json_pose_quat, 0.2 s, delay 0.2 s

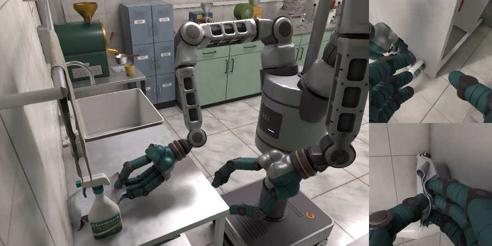R 934 62 946, 93 0 -37, -37 -1 -93, 1, tips 0 -15 233, 37 6 234, 0 14 236, -37 4 234. L 634 350 1038, 63 -45 -63, -7 77 -63, 70, tips 0 51 232, 37 -48 235, 0 -48 235, -37 -48 234. Camera 1034 856 1695, -36 -78 -52, -91 42 0
{"right": {"position": [0.934, 0.062, 0.946], "rotation": [0.395, -0.588, 0.584, -0.397], "gripper": 0.001, "thumb": [0.000, -0.015, 0.233], "index": [0.037, 0.006, 0.234], "middle": [0.000, 0.014, 0.236], "ring": [-0.037, 0.004, 0.234]}, "left": {"position": [0.634, 0.350, 1.038], "rotation": [0.306, -0.147, 0.889, -0.306], "gripper": 0.070, "thumb": [0.000, 0.051, 0.232], "index": [0.037, -0.048, 0.235], "middle": [0.000, -0.048, 0.235], "ring": [-0.037, -0.048, 0.234]}}

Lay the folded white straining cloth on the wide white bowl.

{"right": {"position": [0.922, 0.063, 0.945], "gripper": 0.000, "thumb": [0.000, -0.008, 0.230], "index": [0.037, 0.005, 0.234], "middle": [0.000, 0.005, 0.233], "ring": [-0.037, 0.004, 0.233]}}
